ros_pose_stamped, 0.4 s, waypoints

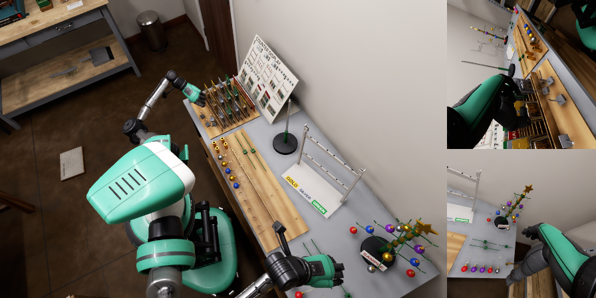R 506 -309 434, 0 0 -100, 100 0 0, 96, tips 15 -12 123, 21 106 124, 4 106 125, -13 107 122, -28 104 102. L 203 625 132, 45 18 -87, -47 88 -6, 17, tips 17 -25 106, 17 -69 107, 6 -43 75, -10 -40 66, -21 -39 60. Base. Camera 354 -392 1301, -5 51 -86, 98 -12 -13
right_pose: {position: {x: 0.5061, y: -0.3090, z: 0.4335}, orientation: {x: 0.707, y: 0.707, z: 0.001, w: 0.001}}
right_gripper: {position: 0.0960}
right_thumb: {thumb_x: 0.0149, thumb_y: -0.0120, thumb_z: 0.1231}
right_index: {index_x: 0.0211, index_y: 0.1056, index_z: 0.1242}
right_middle: {middle_x: 0.0039, middle_y: 0.1063, middle_z: 0.1253}
right_ring: {ring_x: -0.0125, ring_y: 0.1067, ring_z: 0.1216}
right_little: {little_x: -0.0282, little_y: 0.1044, little_z: 0.1022}
left_pose: {position: {x: 0.2032, y: 0.6253, z: 0.1316}, orientation: {x: -0.239, y: 0.938, z: 0.034, w: 0.249}}
left_gripper: {position: 0.0167}
left_thumb: {thumb_x: 0.0174, thumb_y: -0.0247, thumb_z: 0.1062}
left_index: {index_x: 0.0172, index_y: -0.0694, index_z: 0.1074}
left_middle: {middle_x: 0.0060, middle_y: -0.0434, middle_z: 0.0745}
left_ring: {ring_x: -0.0099, ring_y: -0.0405, ring_z: 0.0658}
left_little: {little_x: -0.0214, little_y: -0.0388, little_z: 0.0597}
base: {forward: 0.0000, left: 0.0000, turn_left: 0.000}

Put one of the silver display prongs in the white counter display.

right_pose: {position: {x: 0.5061, y: -0.3093, z: 0.4334}, orientation: {x: 0.707, y: 0.707, z: 0.001, w: 0.000}}
left_pose: {position: {x: 0.1851, y: 0.7044, z: 0.0498}, orientation: {x: -0.168, y: 0.946, z: 0.043, w: 0.274}}
left_gripper: {position: 0.0169}
left_index: {index_x: 0.0170, index_y: -0.0703, index_z: 0.1076}
left_middle: {middle_x: 0.0060, middle_y: -0.0434, middle_z: 0.0746}
left_ring: {ring_x: -0.0100, ring_y: -0.0406, ring_z: 0.0658}
left_little: {little_x: -0.0209, little_y: -0.0386, little_z: 0.0601}
